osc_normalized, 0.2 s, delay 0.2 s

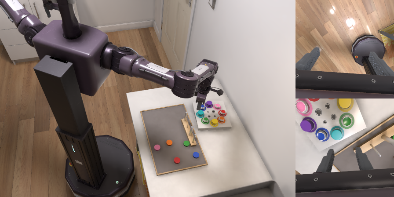R 279 -581 145, 0 -1 -100, -100 -7 0, 47. L 436 421 343, 0 0 -100, 0 -100 0, 110. Base. Camera -688 -643 1302, 59 23 -77, 38 -92 2

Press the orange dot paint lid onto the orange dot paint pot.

[-0.287, 0.119, -0.002, 0.000, 0.000, 0.000, 0.15, 0.000, 0.000, 0.000, 0.000, 0.000, 0.000, -1.00, 0.000, 0.000, 0.000]
